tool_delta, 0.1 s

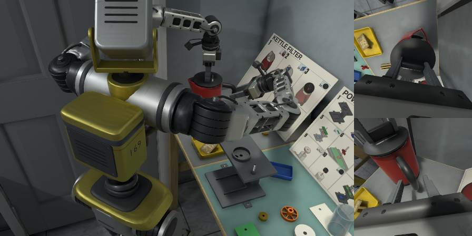R 250 729 1062, -71 58 41, 50 0 87, 51. L 130 653 1078, 0 100 -1, 12 1 99, 55. Base. Camera 841, 0 63 77, 100 0 0

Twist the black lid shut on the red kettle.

R500500513500500500500 L500500506500500500490 B500500500
